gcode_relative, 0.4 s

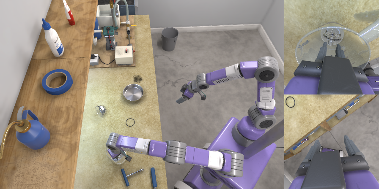R 466 -26 164, 40 15 -91, 34 -94 0, 80. L 512 490 77, 0 0 -100, -17 -99 0, 32. Camera 171 644 1245, 38 -40 -84, -74 -67 -1

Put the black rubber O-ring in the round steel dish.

T2 G91 G1 X-0.1 Y0.1 Z9.5
